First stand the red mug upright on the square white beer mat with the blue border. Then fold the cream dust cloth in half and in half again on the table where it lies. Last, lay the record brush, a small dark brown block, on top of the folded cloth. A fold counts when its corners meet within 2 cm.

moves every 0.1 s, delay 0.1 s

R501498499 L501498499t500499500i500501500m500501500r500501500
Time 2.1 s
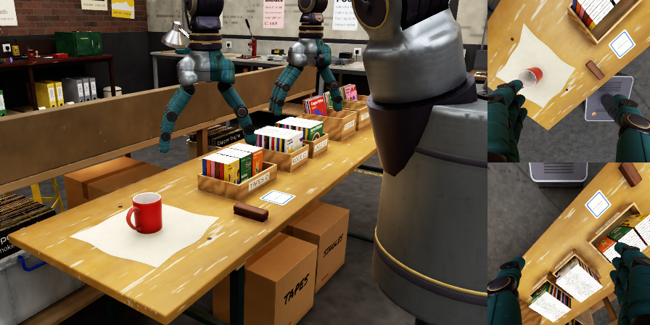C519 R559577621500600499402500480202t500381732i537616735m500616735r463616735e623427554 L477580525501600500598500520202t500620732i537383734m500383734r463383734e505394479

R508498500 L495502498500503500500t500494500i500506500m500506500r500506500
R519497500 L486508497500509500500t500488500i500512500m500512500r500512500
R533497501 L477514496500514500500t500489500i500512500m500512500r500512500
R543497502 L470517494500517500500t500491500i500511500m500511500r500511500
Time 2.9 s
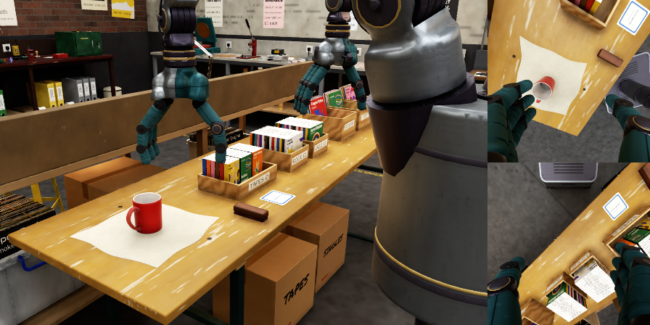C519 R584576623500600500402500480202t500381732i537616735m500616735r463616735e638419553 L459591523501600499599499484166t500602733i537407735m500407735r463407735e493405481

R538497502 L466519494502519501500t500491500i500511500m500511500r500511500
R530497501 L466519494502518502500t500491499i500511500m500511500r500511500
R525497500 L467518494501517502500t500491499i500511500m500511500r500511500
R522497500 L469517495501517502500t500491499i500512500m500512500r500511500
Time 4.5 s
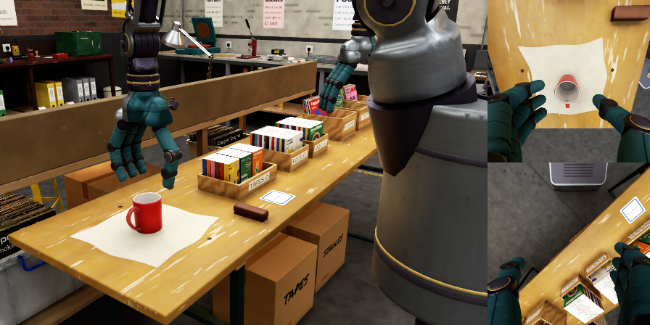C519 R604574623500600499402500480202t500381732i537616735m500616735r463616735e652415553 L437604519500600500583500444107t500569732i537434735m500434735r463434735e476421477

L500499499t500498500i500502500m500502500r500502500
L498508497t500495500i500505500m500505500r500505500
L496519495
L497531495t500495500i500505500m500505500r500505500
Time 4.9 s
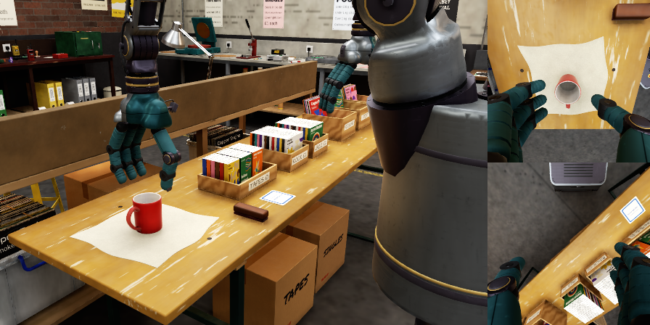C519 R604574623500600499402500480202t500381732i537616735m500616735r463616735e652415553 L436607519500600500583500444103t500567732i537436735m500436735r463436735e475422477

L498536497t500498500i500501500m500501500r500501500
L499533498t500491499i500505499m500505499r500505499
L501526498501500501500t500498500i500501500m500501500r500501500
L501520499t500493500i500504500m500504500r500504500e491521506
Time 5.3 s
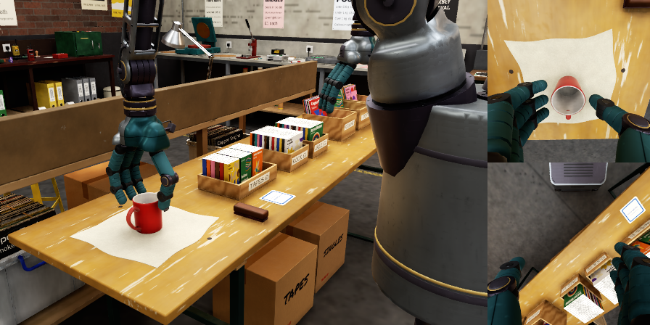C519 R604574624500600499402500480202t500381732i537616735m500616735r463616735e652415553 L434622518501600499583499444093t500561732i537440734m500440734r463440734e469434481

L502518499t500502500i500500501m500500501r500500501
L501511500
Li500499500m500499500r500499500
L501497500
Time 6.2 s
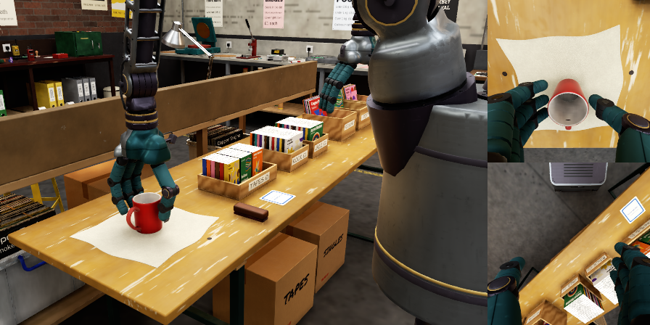C519 R604574624500600499402500480202t500381732i537616735m500616735r463616735e652415553 L434628518500600500583500444093t500562732i537440735m500440735r463440735e466440483

Lt500495500i500505500m500505500r500505500
Lt500495500i500505500m500505500r500505500
Lt500495500i500505500m500505500r500505500
Lt500495500i500505500m500505500r500505500
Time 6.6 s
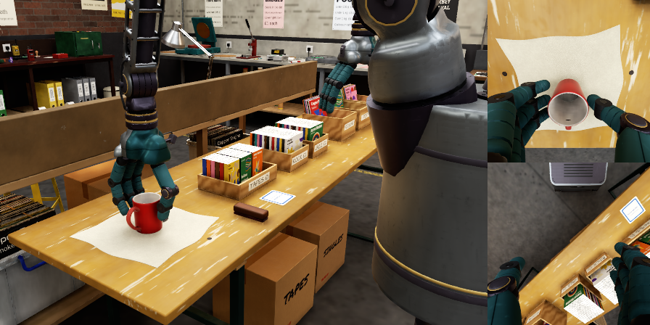C519 R604574624500600499402500480202t500381732i537616735m500616735r463616735e652415553 L434628518500600500583500444082t500557732i537446735m500446735r463446735e466440483

Lt500495500i500506500m500506500r500506500
Lt500495500i500506500m500501500r500506500
Lt500495500i500506500r500506500
Lt500501500i500506500r500506500
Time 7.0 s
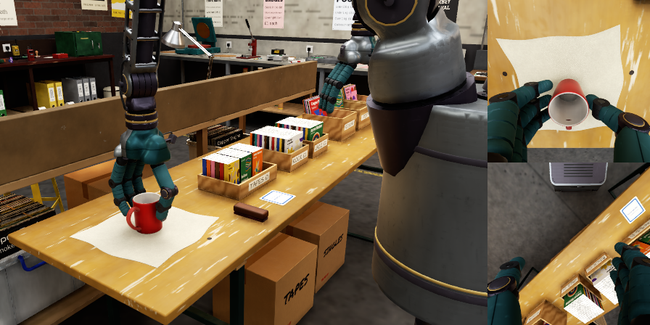C519 R604574624500600499402500480202t500381732i537616735m500616735r463616735e652415553 L434628518500600500583500444074t500552732i537453735m500450735r463453735e466440483

Li500506500r500506500
Li500506500r500506500
Li500506500r500506500
Li500506500r500506500
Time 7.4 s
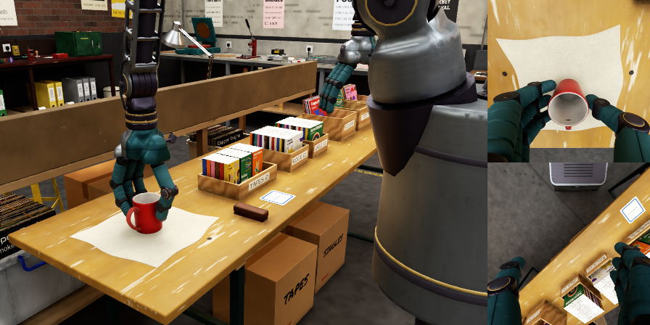C519 R604574624500600499402500480202t500381732i537616735m500616735r463616735e652415553 L434628518500600500583500444075t500552732i537460735m500449735r463460735e466440483

Li500506500r500506500
Li500506500r500506500
Li500501500r500501500
Lt500493499i500502499m500504499r500502499
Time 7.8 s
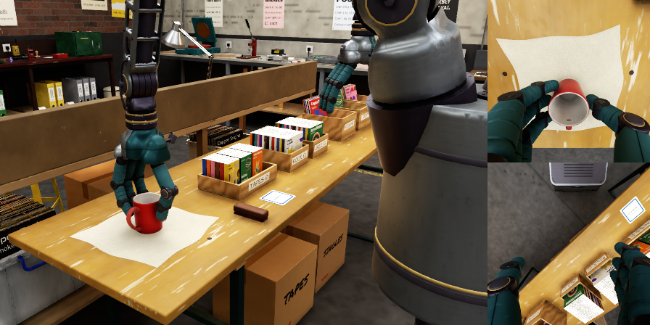C519 R604574624500600499402500480202t500381732i537616735m500616735r463616735e652415553 L434628518500600500583500444075t500553732i537466735m500449735r463466735e466440483

Lt500487498i500505498m500507499r500504498
Lt500483496i500508497m500509498r500508497
hold
Lt500484497i500509498m500510499r500508498
Lt500484497
Lm500510498
hold
L501492499
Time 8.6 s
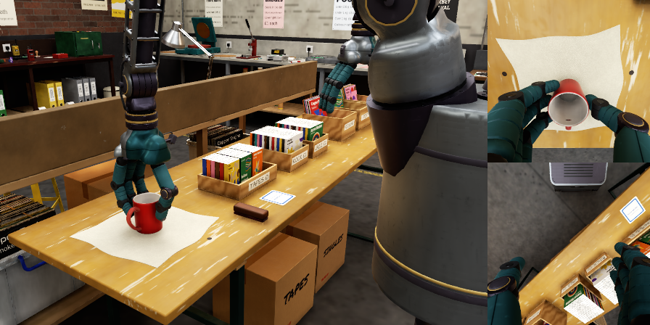C519 R604574624500600499402500480202t500381732i537616735m500616735r463616735e652415553 L434629518500600500583500444071t500550732i537467735m500451735r463468734e466440483

L501481499
L505468500
L513456502
L525457505
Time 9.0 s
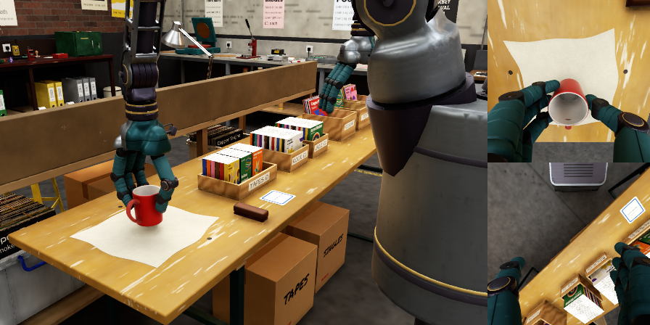C519 R604574624501600499402500480202t500381732i537616735m500616735r463616735e652415553 L435620518500600501583501444071t500550732i537468735m500451735r463468734e469434481

L539468509
L551482511
L556492513
L558496513
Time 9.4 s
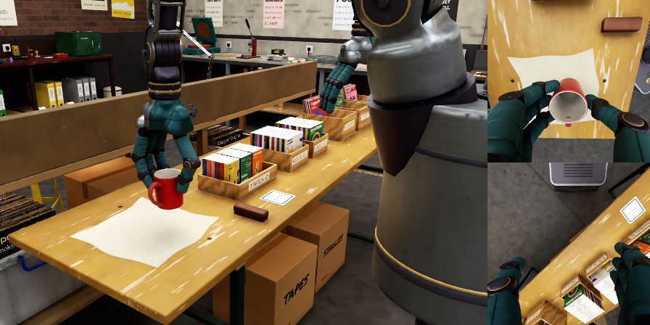C519 R604574624500600499402500480202t500381732i537616735m500616735r463616735e652415553 L452609522499600501583502444071t500550732i537468735m500451735r463468734e479421483

L558498512
L558497512
L557497512499500499500
L557498514
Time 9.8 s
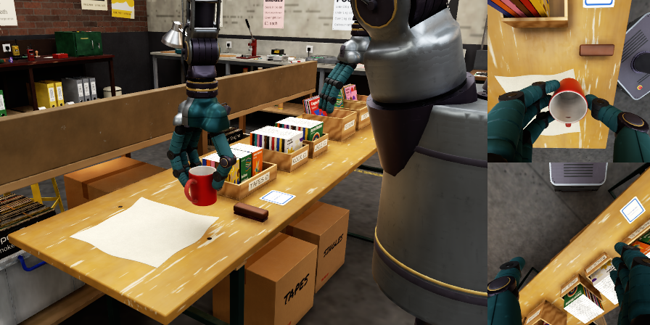C519 R604574624500600499402500480202t500381732i537616735m500616735r463616735e652415553 L476609528499600501583501444071t500550732i537468735m500451735r463468734e491415497

L557499515
L556499518
L554500522498500499500
L550501529
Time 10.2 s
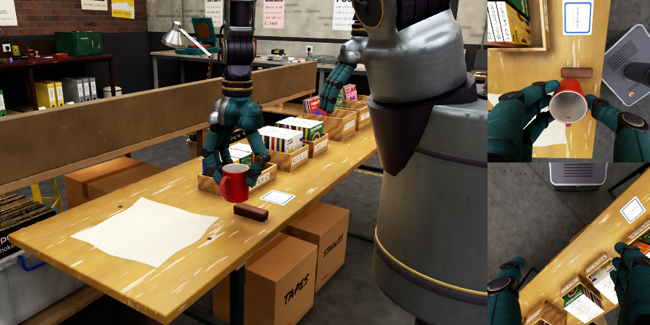C519 R604574624500600499402500480202t500381732i537616735m500616735r463616735e652415553 L499609535500600501583501444071t500550732i537468735m500451735r463468734e507413511

L546503534
L542504535
L536504533e522511521
L526502525e513509514
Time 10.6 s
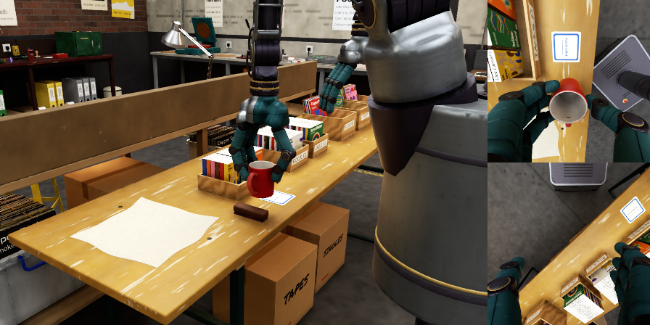C519 R604574624500600499402500480202t500381732i537616735m500616735r463616735e652415553 L517612549500600499583499445071t500550732i537468735m500451735r463468734e523416524

L512499513e504505506
Le497502501
R500498498 L499497498
L500498498502500499500
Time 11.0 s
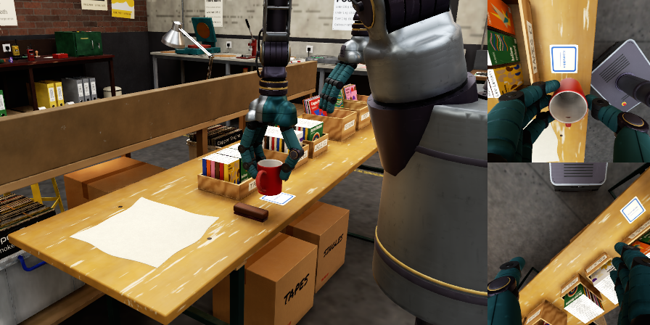C519 R604574624500600499402500480202t500381732i537616735m500616735r463616735e652415553 L522613554500600499583499444071t500550732i537468735m500451735r463468734e528417528

hold
hold
L505498509
L510500520
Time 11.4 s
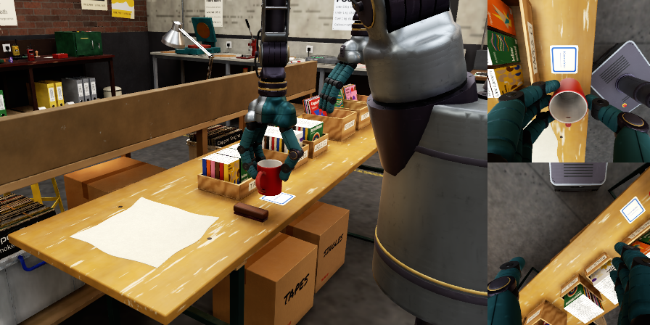C519 R604574623500600499402500480202t500381732i537616735m500616735r463616735e652415553 L522613554501600500583499444071t500550732i537468735m500451735r463468734e527417527

L516502533
R502499500 L519505538500500501500
L518512536
L515519528
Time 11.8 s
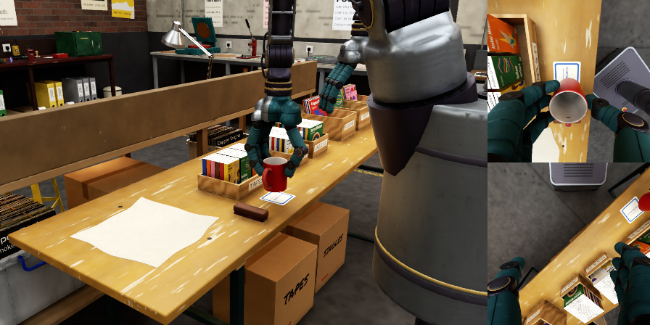C519 R604574624500600499402500480202t500381732i537616735m500616735r463616735e652415553 L528616568500600499583499445071t500550732i537468735m500451735r463468734e531421532

L509520516
R500498498 L503517506
L500513500
L500509498
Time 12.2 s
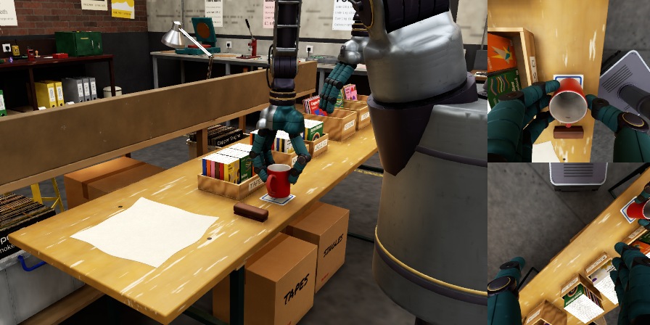C519 R604574624500600499402500480202t500381732i537616735m500616735r463616735e652414553 L531625575500600499583499444071t500550732i537468735m500451735r463468734e535431540

L500504499
hold
hold
hold
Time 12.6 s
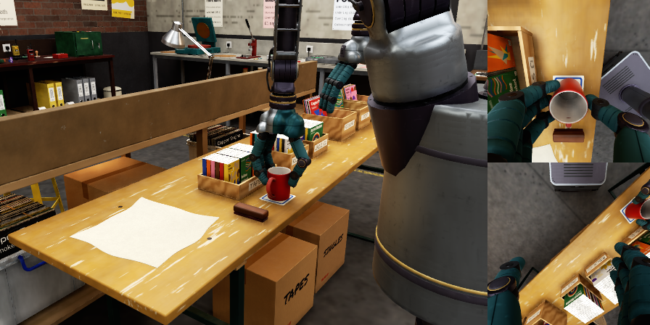C519 R604574623500600499402500480202t500381732i537616735m500616735r463616735e652415553 L531626575500600500583500444071t500551732i537468735m500451734r463468734e535433541

L500499499t500492498i500504499m500505499r500503499
R501498499 L500498499t500499500i500500501m500500501r500500501
Lt500501500i500499500m500499500r500499500
R501498499 Lt500501500i500498500m500498500r500498500
Lt500502500i500497500m500498500r500497500
Lt500502500i500497500m500497500r500497500
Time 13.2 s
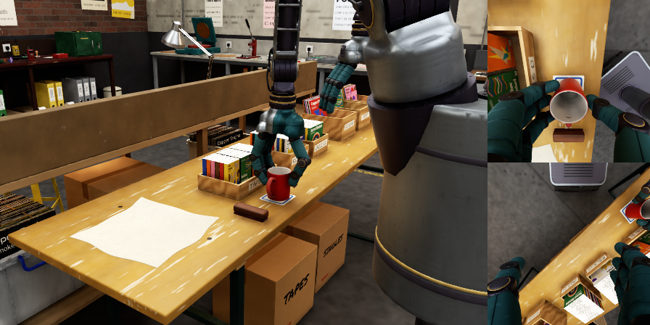C519 R604574624500600499402500480202t500381732i537616735m500616735r463616735e652415553 L531626574500600500583500444075t500553732i537467735m500450735r463467734e535432541

Lt500508500i500486500m500492500r500486500
Lt500515500i500477500m500487500r500476500
Lt500515500i500476500m500487500r500476500
Lt500508500m500493500r500485500
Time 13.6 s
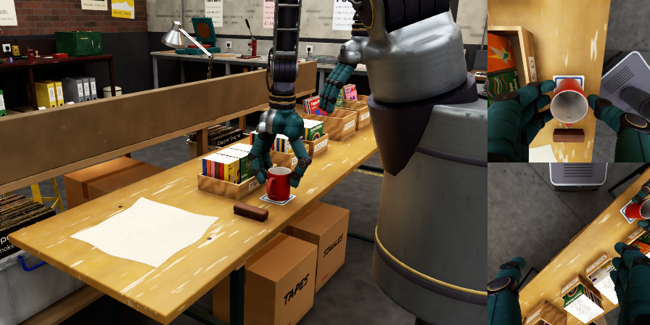C519 R604574624500600499402500480202t500381732i537616735m500616735r463616735e652415553 L531626575500600500583500444090t500560732i537453735m500442735r463453735e535432541

L501497499t500501500m500499500e494503499
L501488499t500497500m500502500e494495495
L500476499m500503500e497485490
L500462500t500497500
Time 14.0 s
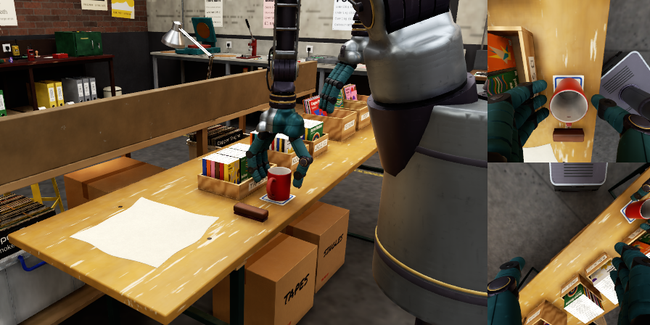C519 R604575624500600499402500480202t500381732i537616735m500616735r463616735e652415553 L531625574500600500583500444103t500567732i537439735m500436735r463439735e534431540

L499455497
L491454492499505500500
L480458487499510500500
L468472480499514500500
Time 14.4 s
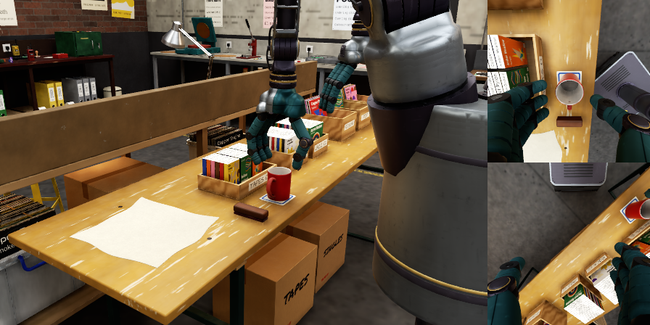C519 R604574624500600499402500480202t500381732i537616735m500616735r463616735e652415553 L530608573500600501582501442099t500565732i537438735m500438735r463439735e533417530

L462486476499516500500
L472495482498512499500
hold
hold
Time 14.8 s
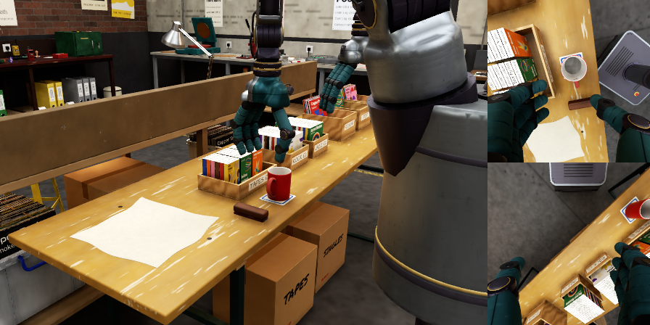C519 R604574623500600499402500480202t500381732i537616735m500616735r463616735e652415553 L517600566500600501568501427099t500565732i537438735m500438735r463438735e521411519

hold
L484498488500507501500t500498500i500502500m500502500r500502500
L465498477500515501500t500492500i500508500m500508500r500508500
L454498470500519500500t500488500i500512500m500512500r500512500
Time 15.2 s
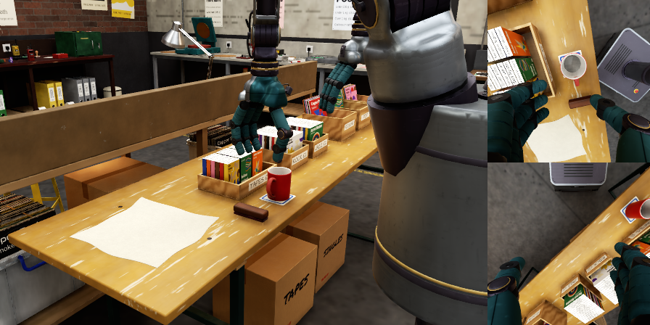C519 R604575624500600499402500480202t500381732i537616735m500616735r463616735e652415553 L515600564500600500565500424098t500565732i537438735m500438735r463439735e519411518

R499498498 L454498471500518500500t500488500i500512500m500512500r500512500
L456497472500518500500t500494500i500501500m500504500r500504500
L457497473500518500500t500495499i500503499m500503499r500502499
L458497473500517500500t500498500i500503500m500503500r500502500
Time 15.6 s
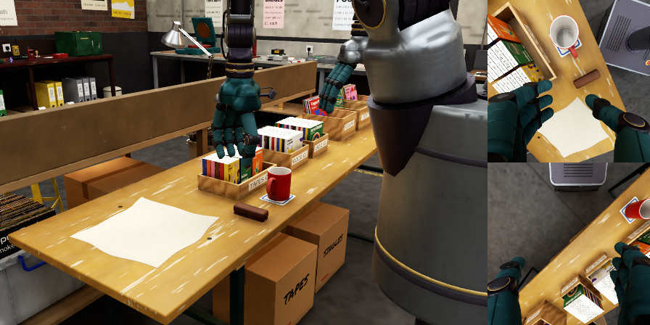C519 R604574623500600499402500480202t500381732i537616735m500616735r463616735e652415553 L495600553500600500541500409075t500553732i537450735m500450735r463451735e504411506

R502498499 L458498473500517500500t500495500i500506500m500505500r500505500
L457497473500518501500t500498500i500501500m500501500r500501500
L457497472500518501500t500492498i500504499m500504499r500504499
L458497472500517501500t500498500i500502500m500502500r500502500
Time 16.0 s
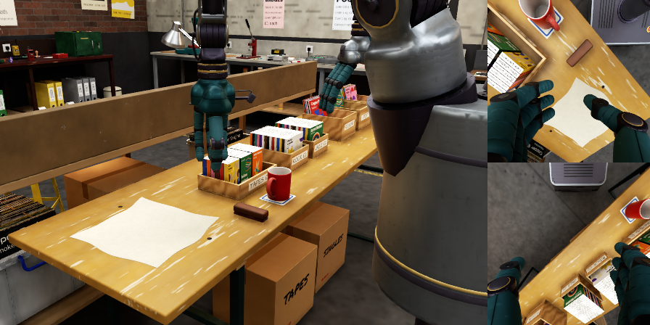C519 R604574623501600499402500480202t500381732i537616735m500616735r463616735e652415553 L477600542500600500515500401067t500549732i537453735m500453735r463454734e491413492

L457497473500517501500t500496500i500503500m500502500r500502500
L458498473500518500500t500502501i500500501r500500501e475511469
L457498473500518500500i500499500e476511468
L457498472500517501500i500499500e480510470
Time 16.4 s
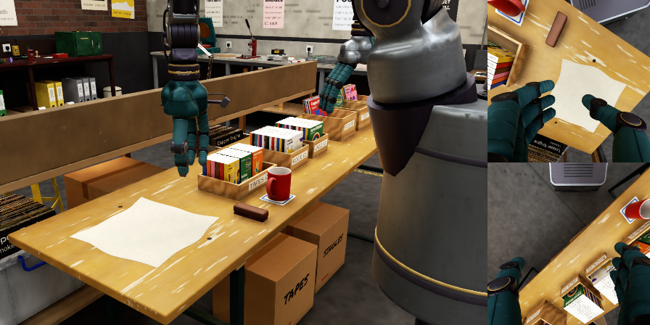C519 R604574623500600499402500480202t500381732i537616735m500616735r463616735e652415553 L459599531500600500487500401062t500546732i537456735m500455734r463455734e481415478

L458497473501517501500t500501500
L462497475500516501500
L468497478500514501500
L481498487500508501500
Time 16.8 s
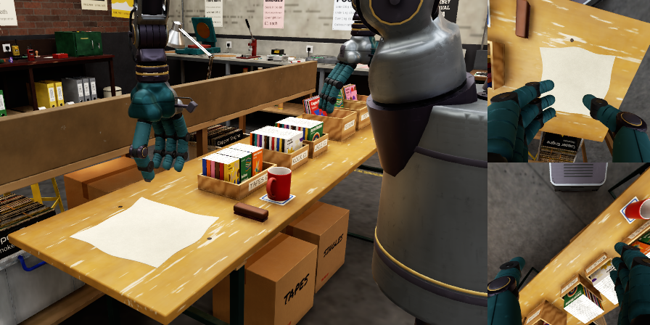C519 R604574623501600499402500480202t500381732i537616735m500616735r463616735e652415553 L441599519501600500462500408064t500547732i537455735m500456734r463455735e473419465

hold
hold
hold
hold
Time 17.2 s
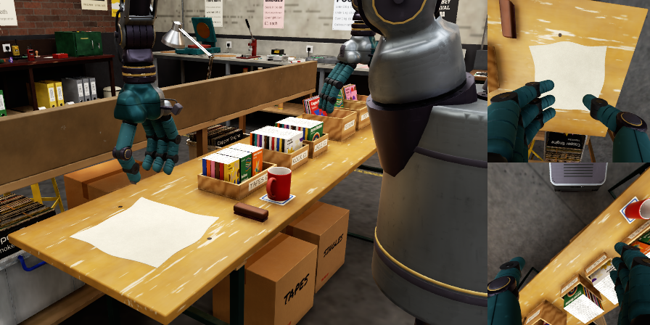C519 R604574623500600499402500480202t500381732i537616735m500616735r463616735e652415553 L436599516501600500455501411064t500548732i537455735m500456734r463455735e471420462

hold
hold
hold
L502498501
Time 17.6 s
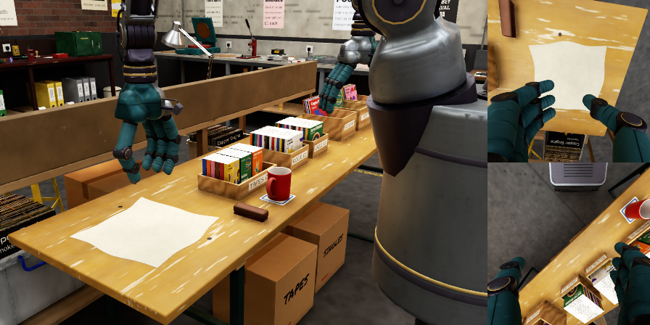C519 R604574623500600499402500480202t500381732i537616735m500616735r463616735e652415553 L436599516500600500456500410064t500548732i537455735m500456734r463455735e472420462

hold
hold
hold
L501509498
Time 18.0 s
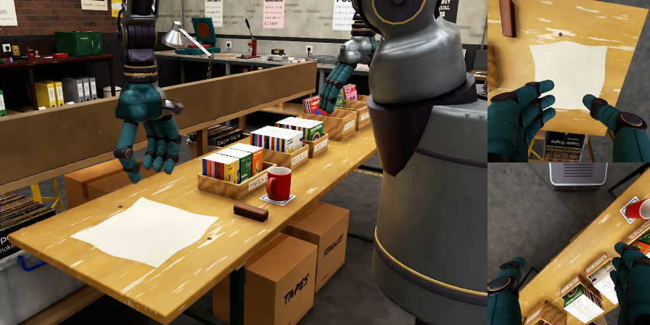C519 R604574623500600499402500480202t500381732i537616735m500616735r463616735e652415553 L436599517500600500455500410064t500548732i537455735m500456734r463455735e472420463

L501522498501501500500
L501535497
L499542497
L500547497500501501500
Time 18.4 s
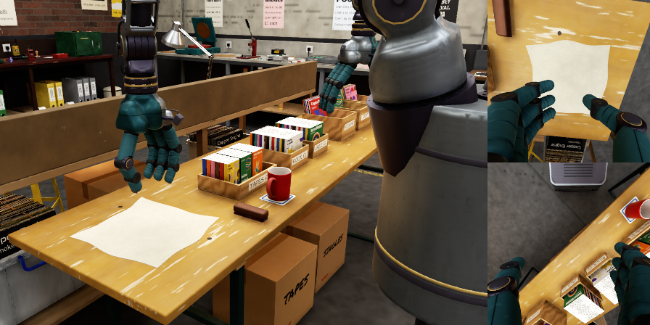C519 R604574623500600499402500480202t500381732i537616735m500616735r463616735e652415553 L436607516501600500455501411064t500548732i537455735m500456734r463455735e468426465

L501549498
L501544498
L501537498
L500526499
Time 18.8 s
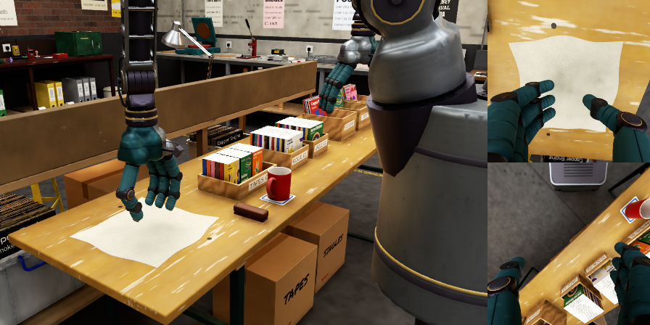C519 R604574624500600500402500480202t500381732i537616735m500616735r463616735e652415553 L436628516501600500454500411064t500548732i537455735m500456734r463455735e462442472

L501518499
L501511500
L501508500
L501504499
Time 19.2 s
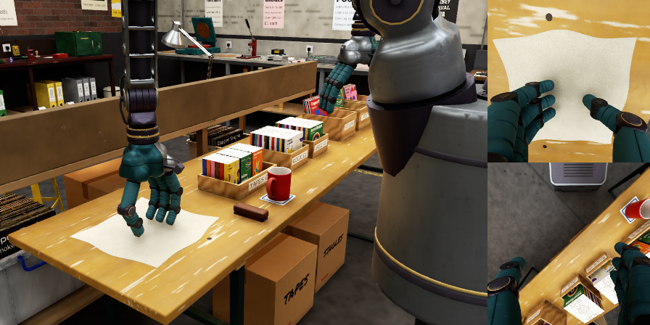C519 R604574623500600499402500480202t500381732i537616735m500616735r463616735e652415553 L436638516500600500454500411064t500548732i537455735m500456734r463455735e460449476

hold
Li500501500
hold
Lt500498500i500503500m500502500r500503500
Lt500496500i500505500m500504500r500505500
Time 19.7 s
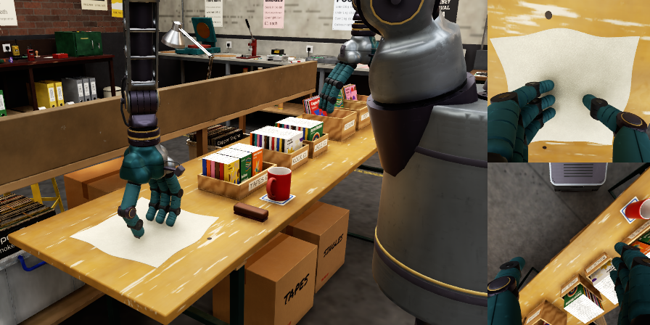C519 R604574623500600499402500480202t500381732i537616735m500616735r463616735e652415553 L435639516500600500454500411063t500547732i537455735m500456734r463455735e460450477

Lm500504500r500505500
Lt500496500i500505500m500504500r500505500
Lt500496500i500505500m500504500r500505500
Lt500496500i500505500m500504500r500505500
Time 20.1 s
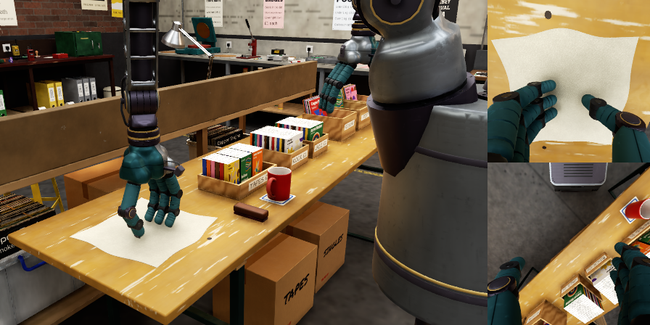C519 R604574623500600499402500480202t500381732i537616735m500616735r463616735e652415553 L435639516500600500454500411056t500545732i537459735m500460734r463460735e460450477

Lt500496500i500505500m500504500r500505500
Lt500496500i500505500m500504500r500505500
Lt500496500i500505500m500504500r500505500
Lt500496500i500505500m500504500r500505500
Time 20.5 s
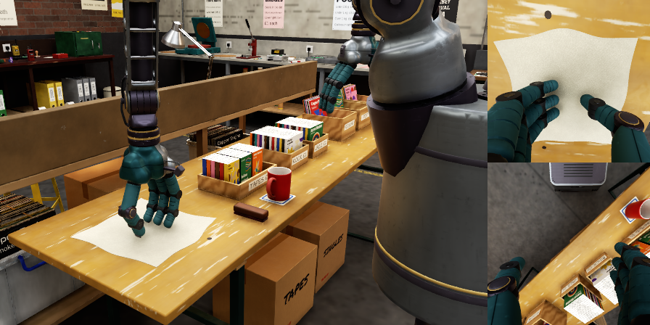C519 R604574623500600499402500480202t500381732i537616735m500616735r463616735e652415553 L435639516500600500454500411048t500541732i537465734m500465734r463466735e460450477

Lt500496500i500505500m500504500r500505500
Lt500496500i500505500m500504500r500505500
Lt500501500i500505500m500504500r500505500
Li500505500m500505500r500506500
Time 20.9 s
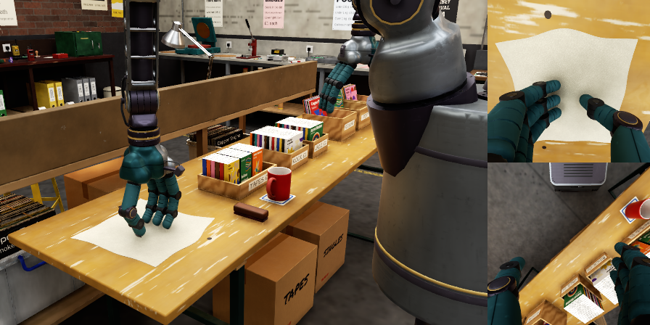C519 R604574623500600499402500480202t500381732i537616735m500616735r463616735e652415553 L435639516499600500454500411043t500540732i537470735m500468735r463470735e460449477

Li500505500m500505500r500506500
Li500505500m500505500r500506500
Li500505500m500505500r500506500
Li500505500m500505500r500506500
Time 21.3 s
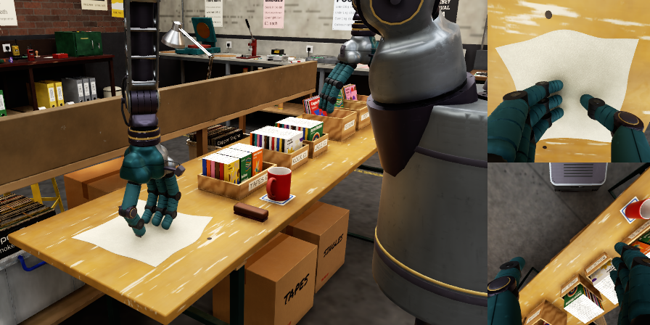C519 R604574623500600499402500480202t500381732i537616735m500616735r463616735e652415553 L435639516499600500454500411040t500541732i537476735m500473735r463476735e460449478

Li500505500m500505500r500506499
Li500505500m500505500r500506499
Li500505500m500505500r500506500
Li500506500m500506500r500505500
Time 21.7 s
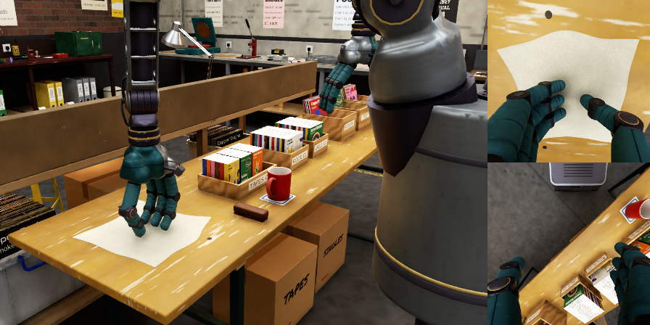C519 R604574623500600499402500480202t500381732i537616735m500616735r463616735e652415553 L435639516499600500454500411035t500541732i537481735m500478735r463483734e460449477

Li500506500m500505500r500505500
Li500506500m500506500r500505500
Li500506500m500505500r500505500
Li500506500m500505500r500505500
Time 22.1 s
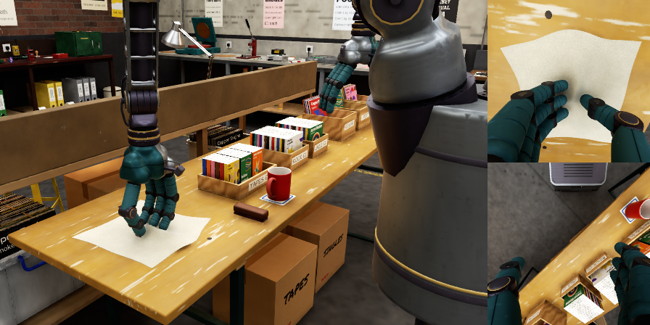C519 R604574623500600499402500480202t500381732i537616735m500616735r463616735e652415553 L435639516500600500454500411028t500541732i537487735m500485735r463488735e460450477

Li500506500m500506500r500506500
Li500506500m500506500
Lm500506500
Li500501499m500501500
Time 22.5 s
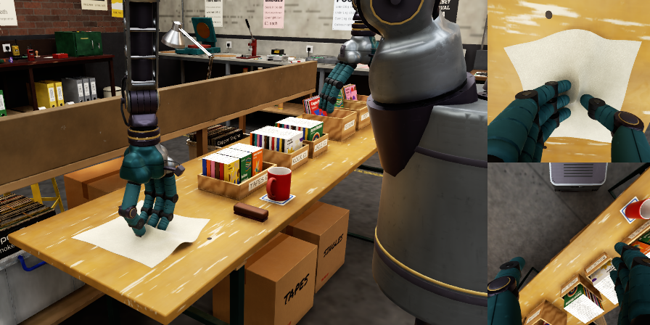C519 R604574623500600499402500480202t500381732i537616735m500616735r463616735e652415553 L435639516500600500454500411023t500542732i537494735m500491735r463494735e460450477

Lt500492498i500504498m500503498r500505498
Lt500483495i500508496m500507496r500509496
Lt500478493i500511495m500510495r500512494
Lr500508496
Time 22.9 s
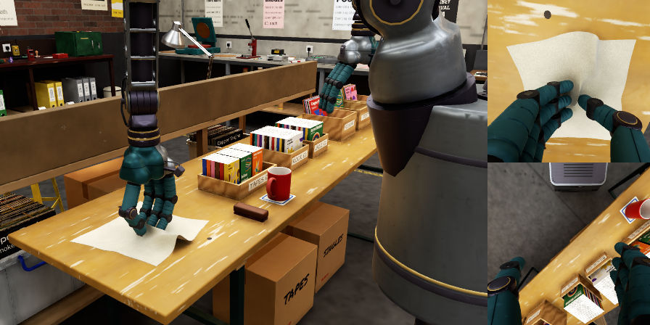C519 R604574623500600499402500480202t500381732i537616735m500616735r463616735e652415553 L435639515500600500454500411009t500533729i537500732m500496732r463500732e460450477

Lt500488496m500508498
Lt500490497
Lm500508498
hold
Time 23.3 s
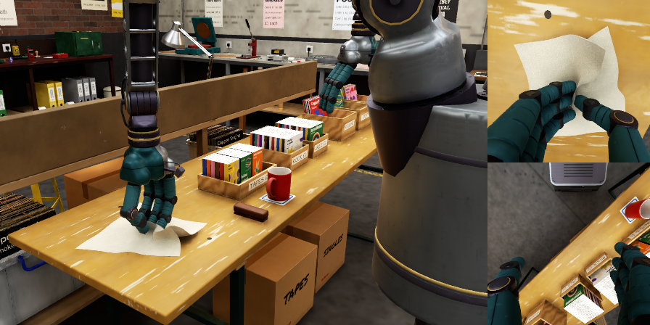C519 R604574623500600499402500480202t500381732i537616735m500616735r463616735e652415553 L435639516500600500454500411000t500526728i537504730m500497732r463505730e460450477

Lt500490497
Lm500509497
hold
Lt500489496
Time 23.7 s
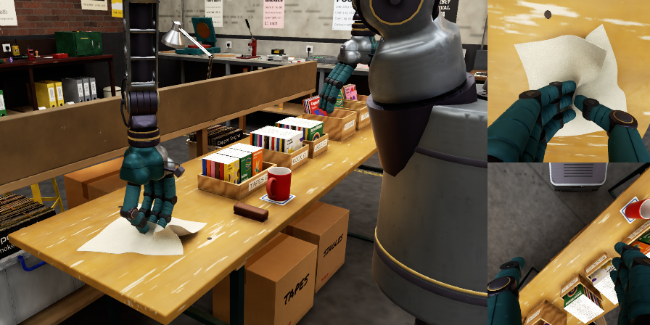C519 R604574623500600499402500480202t500381732i537616735m500616735r463616735e652415553 L435639516500600500454500411000t500526728i537504730m500497733r463505730e460450477

L501497499i500502499
L501493499
L501485498
L500477498
